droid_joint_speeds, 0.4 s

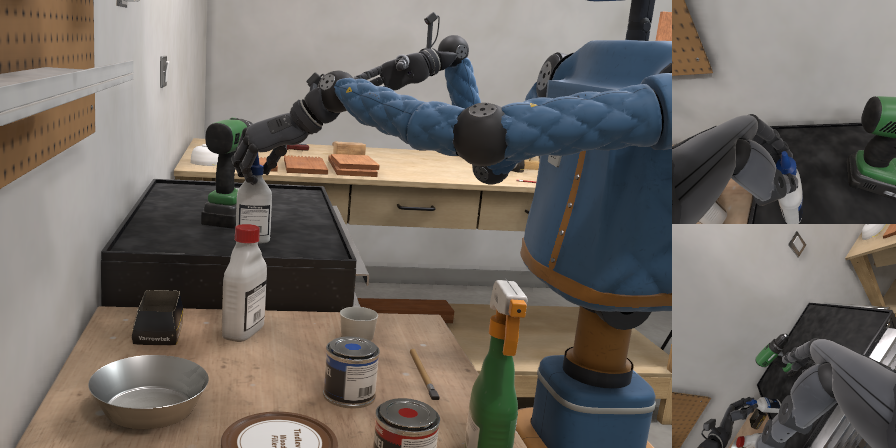R joints 12 41 39 136 72 -90 105, 420 -367 410, 56 81 -18, 70 -58 -43, 96, tips 17 -13 122, 29 106 124, 6 107 125, -18 107 121. L joints 77 -6 -67 53 33 -62 88, 680 -111 239, 17 -50 -85, -95 -31 0, 21, tips 17 -27 123, 25 -64 125, 6 -64 125, -14 -57 121. Torso joints 466. Camera 688 1230 479, -12 -96 -25, -99 11 7

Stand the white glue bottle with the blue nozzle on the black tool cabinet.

[0.00, 0.00, 0.00, 0.00, 0.00, 0.00, 0.00, 0.00, 0.000, 0.000, 0.000, 0.000, 0.000, 0.000, 0.000, 0.000, 0.000, 0.000, 0.000, 0.000, 0.00, 0.00, -0.05, -0.02, 0.02, 0.04, 0.03, 0.94, 0.000, 0.000, 0.000, 0.000, 0.000, 0.000, 0.000, 0.000, 0.000, 0.000, 0.000, 0.000, 0.001]
